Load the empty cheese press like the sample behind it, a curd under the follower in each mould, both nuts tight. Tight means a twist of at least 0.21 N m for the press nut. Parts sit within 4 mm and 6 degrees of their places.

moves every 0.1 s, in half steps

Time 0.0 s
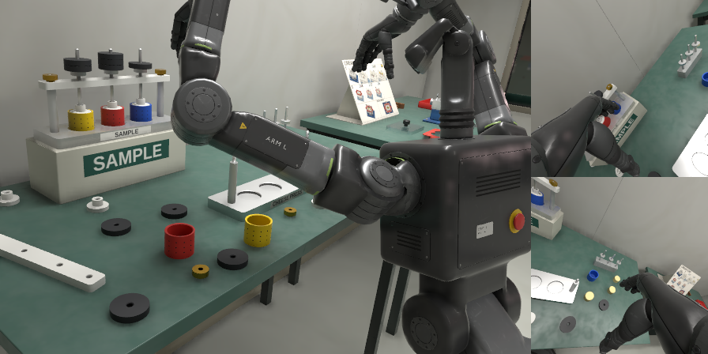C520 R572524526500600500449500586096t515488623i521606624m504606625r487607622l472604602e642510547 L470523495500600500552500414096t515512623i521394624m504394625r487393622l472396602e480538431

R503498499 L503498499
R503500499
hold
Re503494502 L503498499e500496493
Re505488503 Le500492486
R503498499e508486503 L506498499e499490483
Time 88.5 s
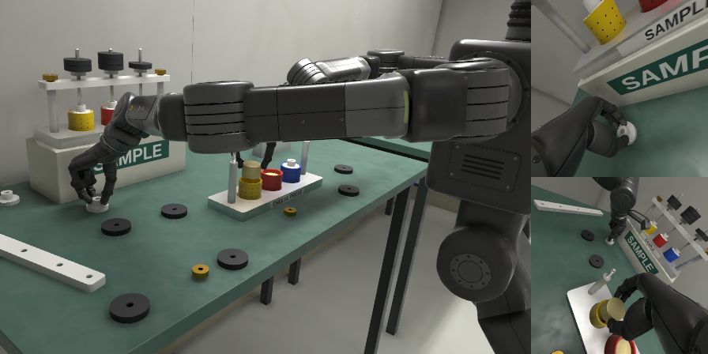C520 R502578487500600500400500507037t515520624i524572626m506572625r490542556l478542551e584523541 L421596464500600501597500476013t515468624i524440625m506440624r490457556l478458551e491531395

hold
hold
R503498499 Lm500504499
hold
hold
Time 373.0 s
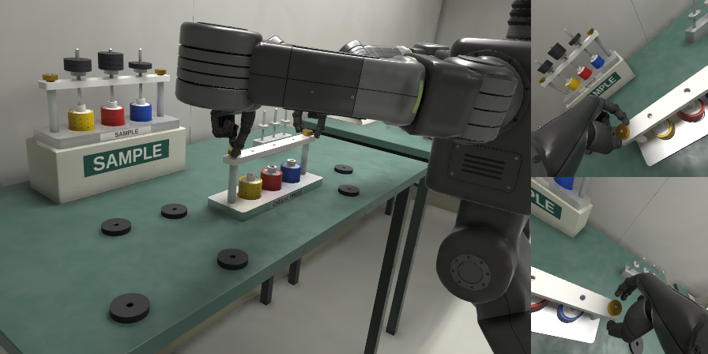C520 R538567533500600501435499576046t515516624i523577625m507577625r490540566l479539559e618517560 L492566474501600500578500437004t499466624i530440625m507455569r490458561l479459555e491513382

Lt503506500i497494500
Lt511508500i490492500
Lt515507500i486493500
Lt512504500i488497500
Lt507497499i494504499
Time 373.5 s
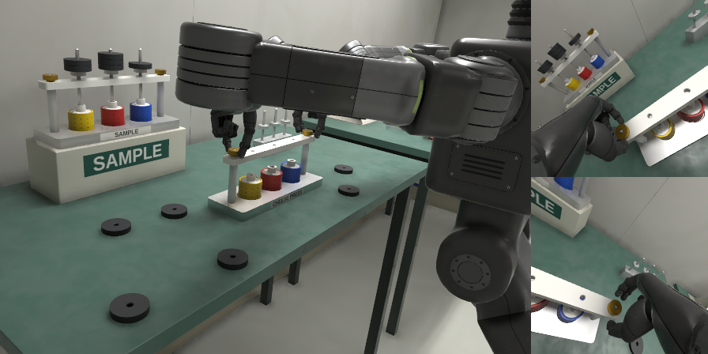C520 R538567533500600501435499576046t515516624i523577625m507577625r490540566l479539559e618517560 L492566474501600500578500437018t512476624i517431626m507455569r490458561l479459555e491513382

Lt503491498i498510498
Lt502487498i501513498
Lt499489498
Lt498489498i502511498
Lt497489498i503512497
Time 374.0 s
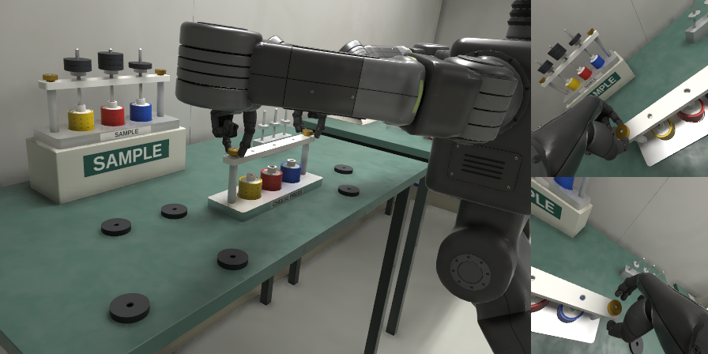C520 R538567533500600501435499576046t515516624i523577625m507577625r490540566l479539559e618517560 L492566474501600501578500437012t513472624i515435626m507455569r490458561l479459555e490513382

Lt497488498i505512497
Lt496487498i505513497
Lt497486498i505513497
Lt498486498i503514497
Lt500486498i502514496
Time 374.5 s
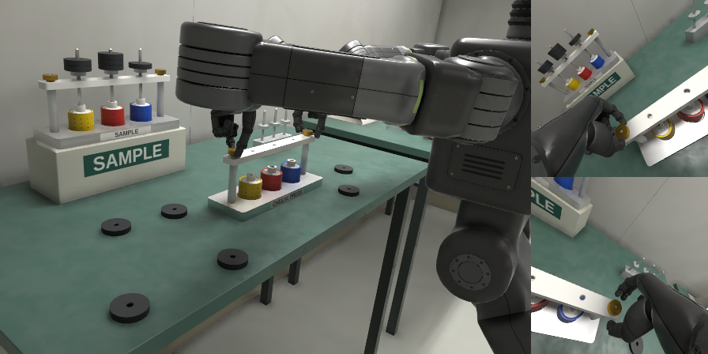C520 R538567533500600501435499576046t515516624i523577625m507577625r490540566l479539559e618517560 L492566474501600500578500437008t504469624i525438626m507455569r490458561l479459555e491513382

Lt501486498
Lt497498500i502502500
Lt496501500i504499500
Lt496502500i503498500
Lt501504500i500495500
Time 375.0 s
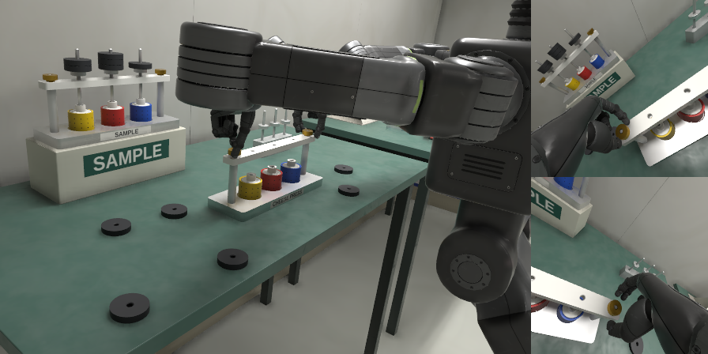C520 R538567533500600501435499576046t515516624i523577625m507577625r490540566l479539559e618518560 L492566474501600500578500437005t498468624i531440626m507455569r490458561l479459555e490513382

Lt508507500i493492500
L503498499t514508500i487492500
Lt514506500i486495500
Lt509500499i491501499
Lt505493499i497508499
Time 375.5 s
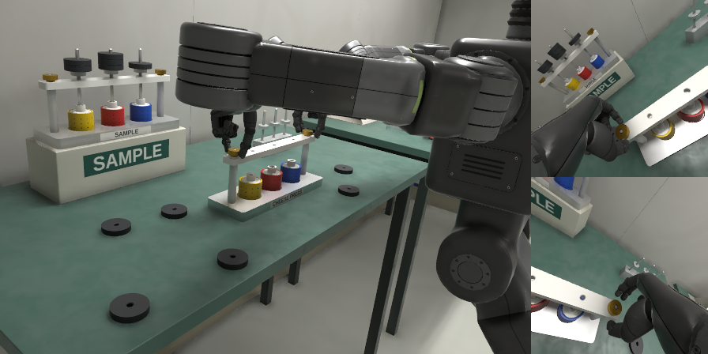C520 R538567533500600501435499576046t515516624i523577625m507578625r490540566l479539559e618517560 L492566474501600500578500437017t513475624i516431626m507455569r490458561l479459555e490513382

Lt502488498i500512498
Lt499488498i501513498
Lt498489498i502512497
Lt497489498i503512497
Lt497488497i504512496
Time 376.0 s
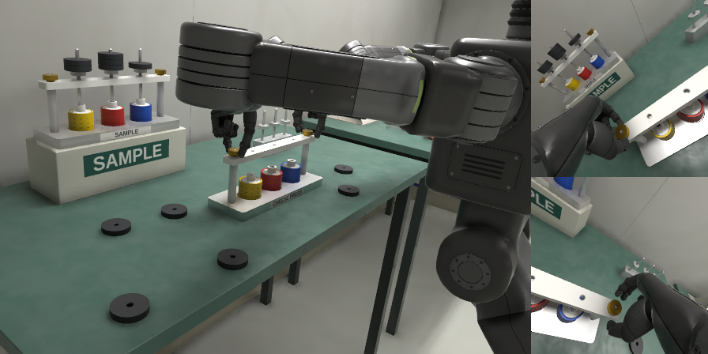C520 R538567533500600501435499576046t515516624i523577625m507578625r490540566l479539559e618517560 L492566474501600501578500437013t512472625i517435626m507455569r490458561l479459555e490513382

Lt497487497i505512496
Lt497486498i505513497
Lt497485498i504513497
Lt498485498i502514497
Lt500486498
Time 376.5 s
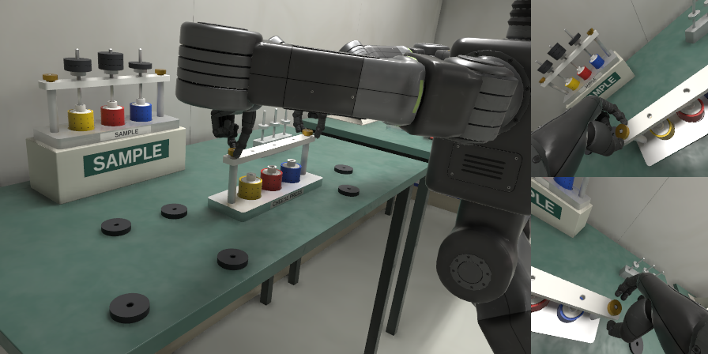C520 R538567533500600501435499576046t515516624i523577625m507577625r490540566l479539559e618517560 L492566474501600500578500437005t502468624i527439626m507455569r490458561l479459555e490513382

Lt497497500i503503500
Lt496500500i503500500
Lt496501500i505498500
Lt499503500i501497500
Lt505506500i495494500
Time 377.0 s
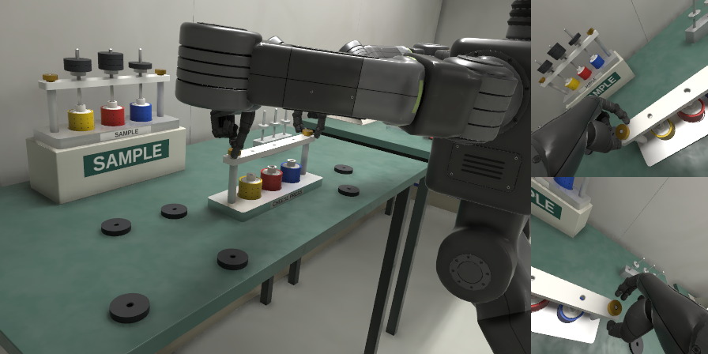C520 R538567533500600501435499576046t515516624i523577625m507577625r490540566l479539559e618518560 L492566474501600500578500437007t498469624i531438626m507455569r490458561l479459555e490513382

Lt512508500i489492500
Lt515507500i486494500
Lt511503499i489498499
Lt506496499i495505499
Lt502489498i499511498
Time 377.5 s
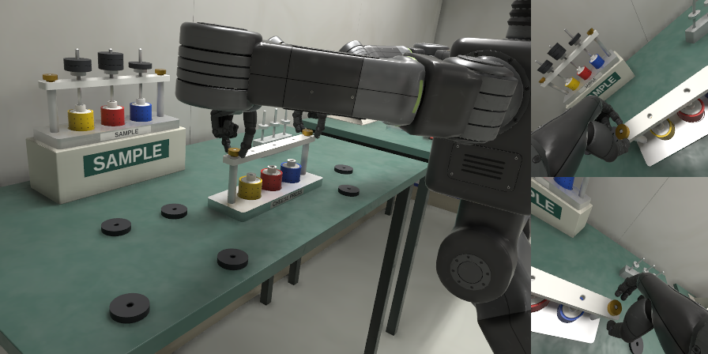C520 R538567533500600501435499576046t515516624i523577625m507577625r490540566l479539559e618517560 L492566474501600500578500437014t514474624i515433625m507455569r490458561l479459555e490513382

Lt502487498i501513498
Lt499489498
Lt498489498i503511497
Lt497489498i504512497
Lt497488498i505512497
Lt497487498i505513497
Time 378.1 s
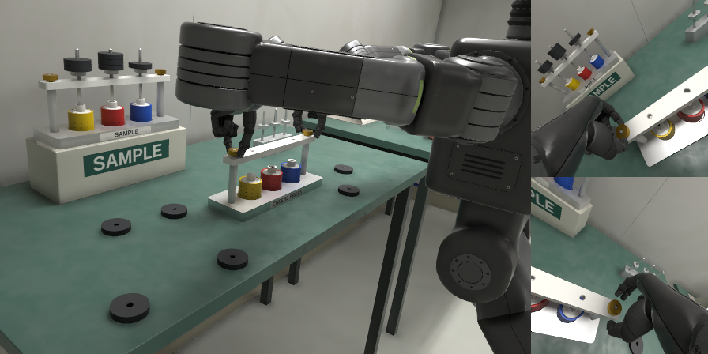C520 R538567533500600501435499576046t515516624i523577625m507577625r490540566l479539559e618517560 L492566474501600500578500437012t510472624i519435626m507455569r490458561l479459555e490513382

Lt497486498i504513497
Lt498485498i502514497
Lt500485498i501513497
Li499513496
Lt497498499i503502499
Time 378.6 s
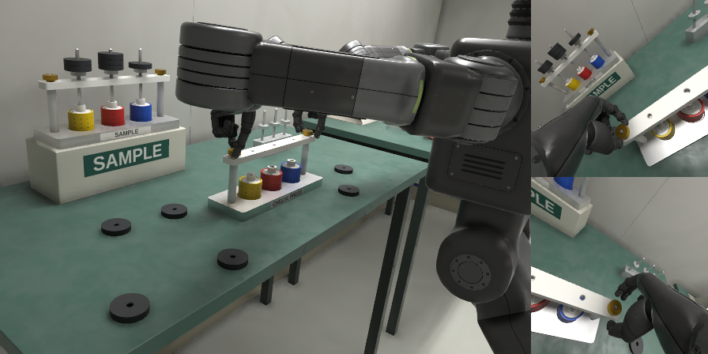C520 R538567533500600501435499576046t515516624i523577625m507577625r490540566l479539559e618517560 L492566474501600500578500437005t502467624i527440626m507455569r490458561l479459555e491513382

Lt495501500i504499500
Lt496502500i503497500
Lt502505500i498495500
Lt510508500i492492500
Lt515508500i487493500
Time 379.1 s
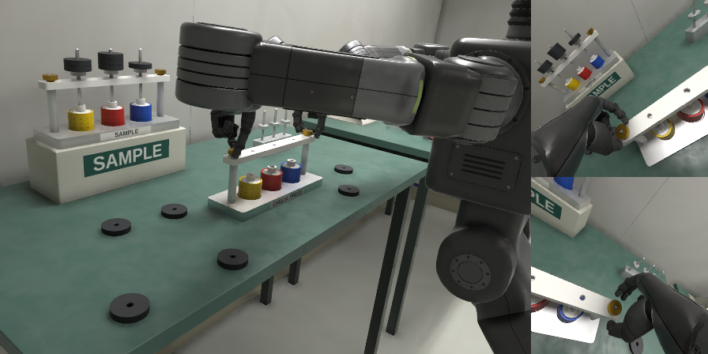C520 R538567533500600501435499576046t515516624i523577625m507577625r490540566l479539559e618517560 L492566474501600500578500437011t501471624i528435626m507455569r490458561l479459555e490513382

Lt514505500i488496500
Lt508499499i492502499
Lt503492498i497509498
Lt501488498i500513498
Lt499489498i502512498
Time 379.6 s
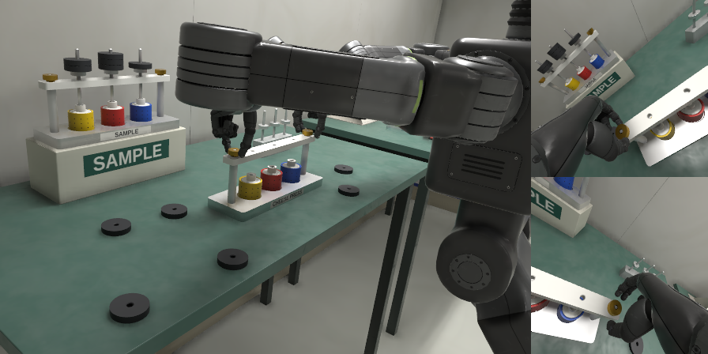C520 R538567533500600501435499576046t515516624i523577625m507578625r490540566l479539559e618517560 L492566474501600500578500437013t514473624i515434625m507455569r490458561l479459555e490513382

Lt498489498
Lt497489498i503512497
Lt497488498i504512497
Lt497487498i505513497
L501500498t497486498i505513497
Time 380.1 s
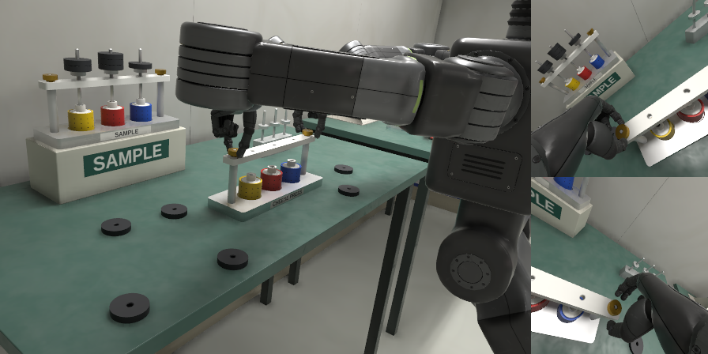C520 R538567533500600501435499576046t515516624i523577625m507578625r490540566l479539559e618517560 L492566474501600501578500437011t509471624i520436626m507455569r490458561l479459555e490513382

Lt498486498i504514497
Lt499485498
Li500513496
Lt497497500i502502500
Lt496500500i504499500
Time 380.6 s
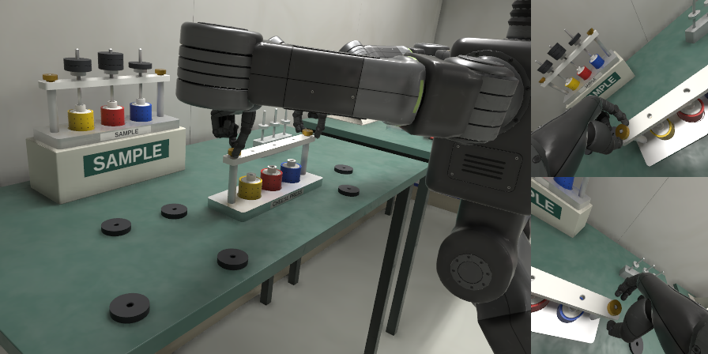C520 R538567533500600501435499576046t515516624i523577625m507577625r490540566l479539559e618518560 L492566474501600500578500437004t500467624i529441626m507455569r490458561l479459555e490513382

Lt496502500i504498500
Lt500504500i500496500
Lt506507500i494493500
Lt513508500i488491500
Lt515507500i486494500
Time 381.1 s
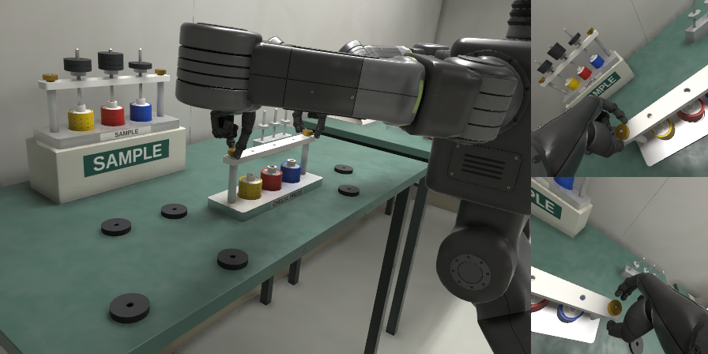C520 R538567533500600501435499576046t515516624i523577625m507578625r490540566l479539559e618518560 L492566474501600500578500437014t504473625i525434626m507455569r490458561l479459555e490513382

Lt511501499i491499499
Lt506494499i496506499
Lt502488498i500512498
Lt501488498i501512498
Lt498489498i501512498
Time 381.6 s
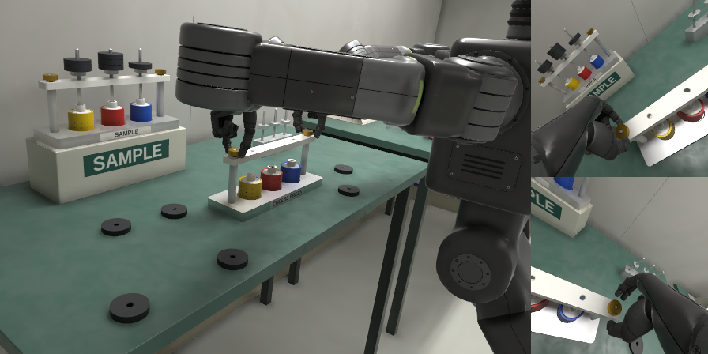C520 R538567533500600501435499576046t515516624i523577625m507577625r490540566l479539559e618517560 L492566474501600500578500437013t515473624i516434626m507455569r490458561l479459555e490513382

Lt497489498i502512497
Lt497488498i504512497
Lt496487497i505512496
Lt496486497i505513496
Lt497485498i504513497
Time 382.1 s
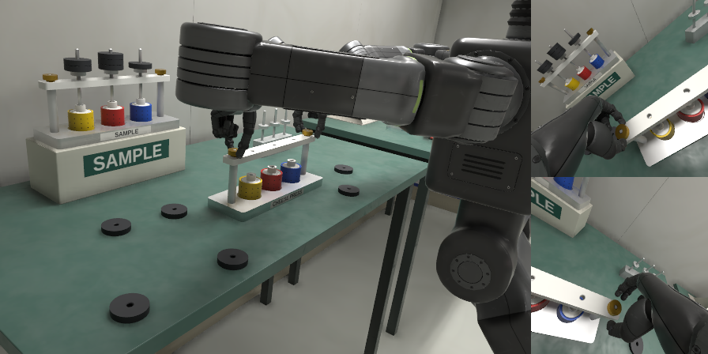C520 R538567533500600501435499576046t515516624i523577625m507577625r490540566l479539559e618517560 L492566474501600500578500437011t508471624i522436626m507455569r490458561l479459555e490513382

Lt498485498i502514497
Lt500485498i501514497
Lt501486498
Lt501492499i499507498
Lt497497499i502501499
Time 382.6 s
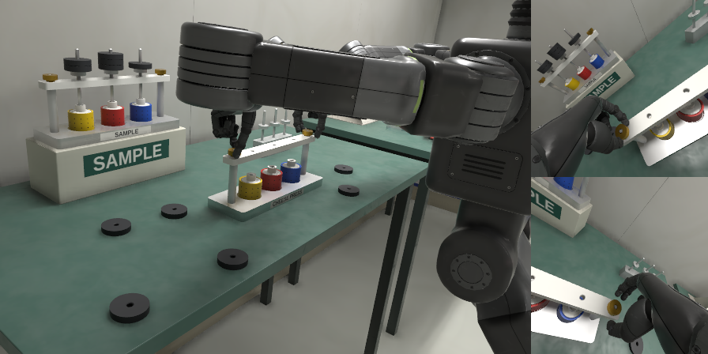C520 R538567533500600501435499576046t515516624i523577625m507577625r490540566l479539559e618518560 L492566474501600500578500437004t502468625i529442626m507455569r490458561l479459555e490513382

Lt495501500i504497500
Lt497502500i502496500
Lt504506500i495493500
Lt512508499i489492500
Lt515507499i486493500
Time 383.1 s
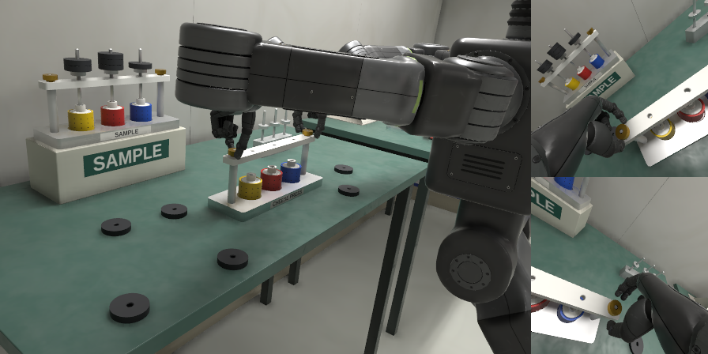C520 R538567533500600501435499576046t515516624i523577625m507578625r490540566l479539559e618518560 L492566474501600500578500437015t506473624i523433626m507455569r490458561l479459555e490513382

Lt498499500i501501500
Lt502500501i499499500m500501503r500500502l500500501
Lt505501500i495498500m499501505r500502504l500500502
hold
Lr500501503l500500502
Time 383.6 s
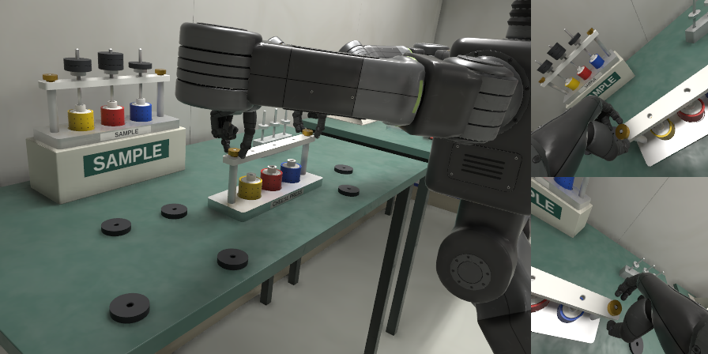C520 R538567533500600501435499576046t515516624i523577625m507577625r490540566l479539559e618517560 L492566474501600500578500437018t514476625i516430626m506456574r490460565l479459557e490513382

Lt502494500i499505500m500500501l500501503
Lt501494500i500506500
Li500507500
Lt500498499i499503499
Lt500494498i500507498m500500499r500500499l501500499
Lt501488497i502511497m500500497r500500497l501500497
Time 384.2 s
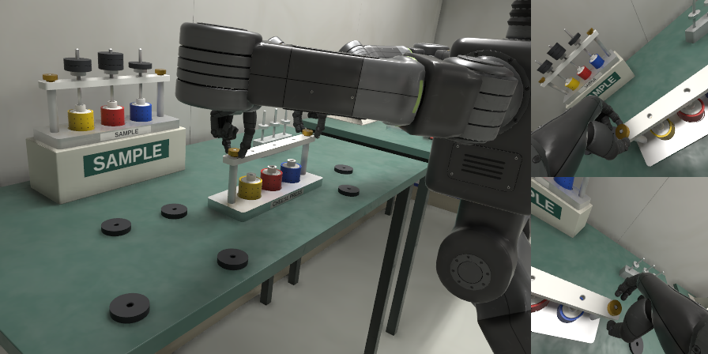C520 R538567533500600501435499576046t515516624i523577625m507577625r490540566l479539559e618517560 L492566474501600500578500437012t515473624i515435626m506456574r490460566l479460559e490513382

Lt501485496i502514496
Lm500500497r500500497l501500497
Lm500500497r500500497l500500498
Lm500500497l500500498
Lm500500497r500500497l500500498
hold
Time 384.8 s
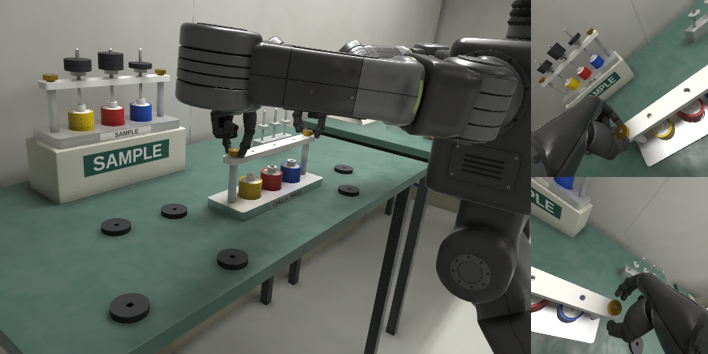C520 R538567533500600501435499576046t515516624i523577625m507578625r490540566l479539559e618517560 L492566474501600500578500437011t515472624i515435626m506456568r490460560l479460555e490513382

Lm500500497r500499497l500499498
hold
Lm500500497r500499498l500499498
hold
Lm500499498r500499498l500499498
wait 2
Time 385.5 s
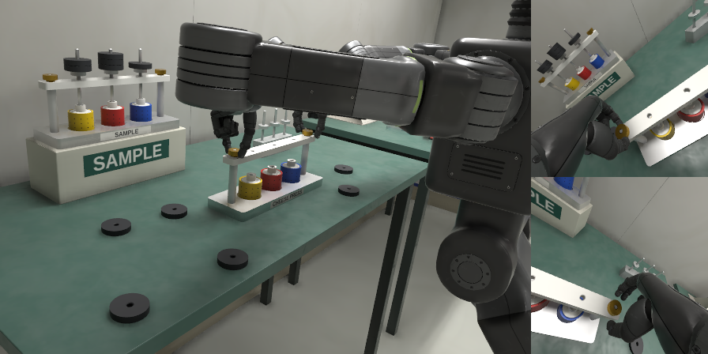C520 R538567533500600501435499576046t515516624i523577625m507577625r490540566l479539559e618517560 L492566474501600500578500437012t515472624i515435626m506455563r490458556l478458551e490513382

Lm500500499r499498499
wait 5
L501496498
hold
hold
Lt501493498i501507498m500500501r500500501l500500501
Lt500504500i500496500m500500502r500501502l500501502
Lt500505500i500495500m500500503r500501502
Lm500500503r500501502l501501502
Lt500502500r500500502
